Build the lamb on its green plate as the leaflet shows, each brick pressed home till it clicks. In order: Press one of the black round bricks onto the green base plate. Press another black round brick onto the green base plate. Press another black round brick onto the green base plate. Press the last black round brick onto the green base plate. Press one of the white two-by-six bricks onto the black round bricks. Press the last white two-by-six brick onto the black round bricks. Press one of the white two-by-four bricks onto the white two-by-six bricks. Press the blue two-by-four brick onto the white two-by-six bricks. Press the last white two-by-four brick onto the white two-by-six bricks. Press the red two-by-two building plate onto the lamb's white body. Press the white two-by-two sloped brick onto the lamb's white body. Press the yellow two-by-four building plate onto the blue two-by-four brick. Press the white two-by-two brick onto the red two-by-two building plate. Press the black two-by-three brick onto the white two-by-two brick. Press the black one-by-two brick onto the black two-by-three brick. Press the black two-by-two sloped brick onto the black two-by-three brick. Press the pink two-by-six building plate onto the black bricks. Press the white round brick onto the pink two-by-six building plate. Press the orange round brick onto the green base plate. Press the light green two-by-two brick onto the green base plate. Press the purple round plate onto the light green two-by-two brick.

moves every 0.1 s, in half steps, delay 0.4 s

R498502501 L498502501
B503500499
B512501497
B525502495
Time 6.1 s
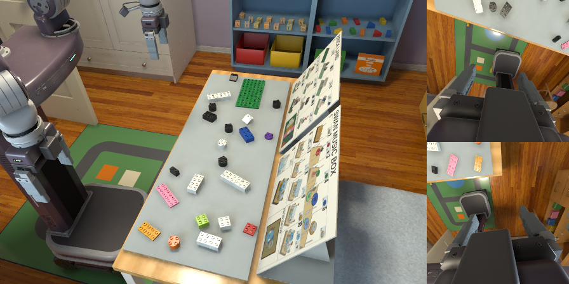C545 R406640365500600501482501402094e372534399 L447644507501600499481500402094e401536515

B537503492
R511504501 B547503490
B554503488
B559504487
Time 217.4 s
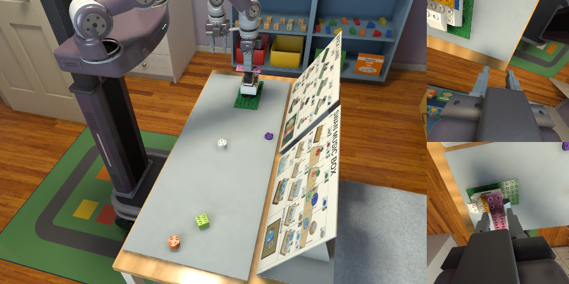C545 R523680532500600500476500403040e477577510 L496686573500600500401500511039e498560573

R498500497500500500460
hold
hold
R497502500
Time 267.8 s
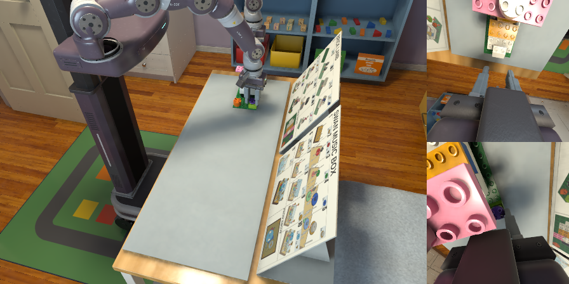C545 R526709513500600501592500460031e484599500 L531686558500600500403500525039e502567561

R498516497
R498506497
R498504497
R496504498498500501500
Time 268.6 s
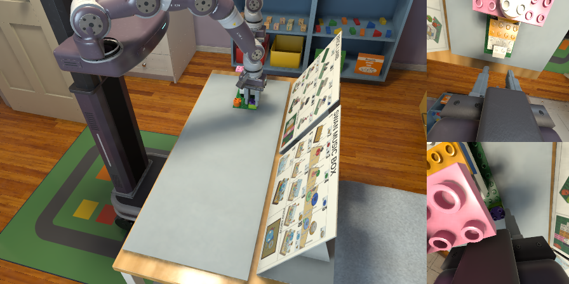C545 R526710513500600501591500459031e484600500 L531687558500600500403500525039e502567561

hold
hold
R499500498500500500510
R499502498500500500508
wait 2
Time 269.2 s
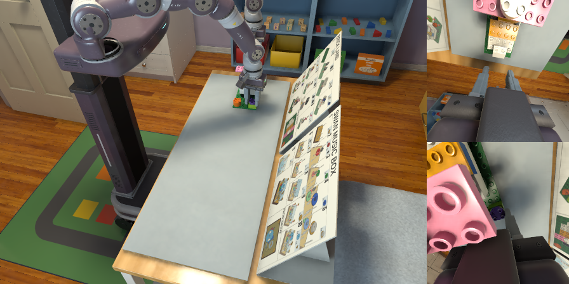C545 R526710513500600501591500459031e484599500 L531686558500600500403500525039e502567561

R499500498
R498490497 L498494504
R494476495 L497484510
R480460477 L497474525
R464446457 L497466542
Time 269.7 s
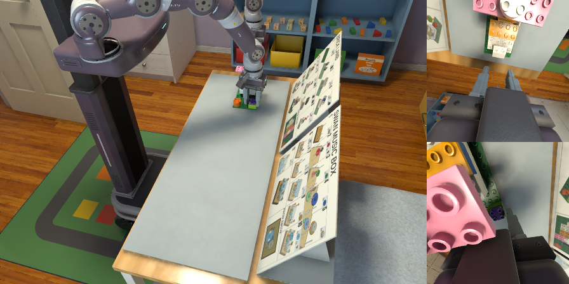C545 R526710513500600501591500459039e484600500 L531686558500600500403500525039e502567561

R451440442 L499464548
R447442437498500501500 L500470543
R449450440 L500482533
R456460448 L500492520
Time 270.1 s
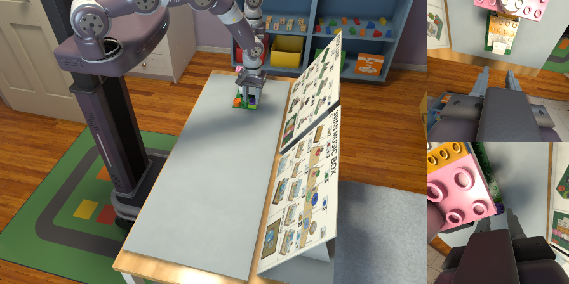C545 R523703510500600501591500460039e483589497 L531682562500600500403500525039e500562565

R468474462 L499498511
R478486474
R487494487
hold
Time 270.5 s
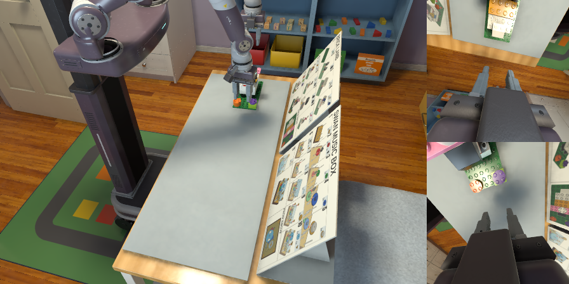C545 R514693499501600500591499459039e481576492 L531677570500600499403500525039e498559570

hold
hold
hold
hold
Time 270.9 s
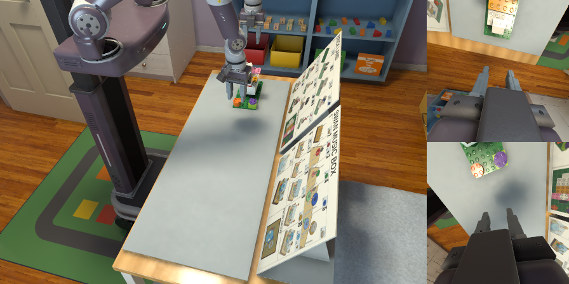C545 R510688493500600500591500459039e479570488 L531676572500600500403500525039e498559571

hold
hold
hold
hold
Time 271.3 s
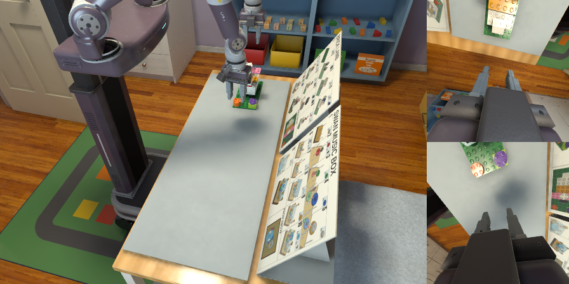C545 R510688493500600500591500459039e479570488 L531676572500600500403500525039e498559571

hold
hold
hold
hold
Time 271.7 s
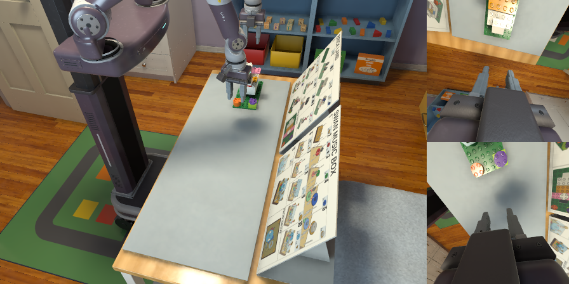C545 R510688493500600500591500459039e479570488 L531676572500600500403500525039e498559571

done
